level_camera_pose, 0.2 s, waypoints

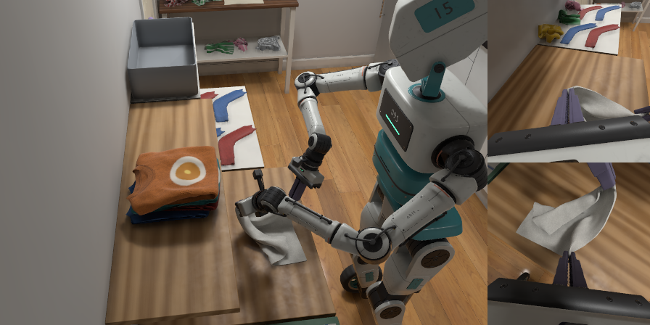R 167 1165 1100, -33 92 -21, -54 0 84, 5. L -9 1114 1056, -38 71 60, 85 0 53, 4. Base. Camera 2006, 0 66 75, 100 0 0
R542791525467592479446500584005 L498779514462571560585500553004 B500500500

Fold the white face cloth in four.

R541786529469591474437500578004 L500776510463571561586500552001
